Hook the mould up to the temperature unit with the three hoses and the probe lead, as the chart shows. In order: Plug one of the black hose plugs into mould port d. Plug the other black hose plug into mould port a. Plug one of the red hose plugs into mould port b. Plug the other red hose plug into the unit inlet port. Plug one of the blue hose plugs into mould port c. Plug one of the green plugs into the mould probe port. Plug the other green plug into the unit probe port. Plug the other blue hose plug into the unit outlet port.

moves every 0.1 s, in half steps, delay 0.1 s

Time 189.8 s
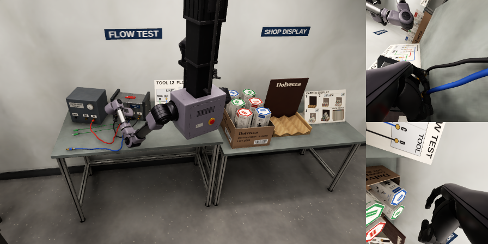C536 R573706683592535516475524594013t516527609i523566610m505543574r489540566l473538560e517755650 L402789655501589546403513478001t514466609i521446610m505455564r488457557l472460551e423770569

Lm500500502r500501502l500501502
L500500503m500500503
L501500504
hold
Lt502494498i500505498
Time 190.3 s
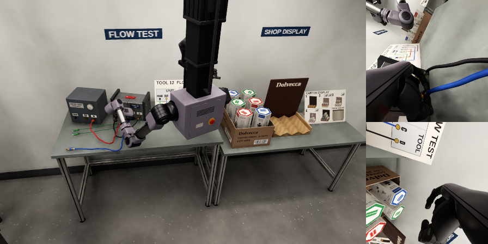C536 R573706683592535516475524594013t516527609i523566610m505543574r489540566l473538560e517755650 L402789655501589545403513478001t515467609i521446610m505455566r488458558l473461553e423770570

Li500506497m500500499r500500499l500500499
L500498503t502493497m500500498l500499499
L503498500t502492497i500507496m500500497r500499498l500499498
hold
L503500497
L503502497t501494498i499504498
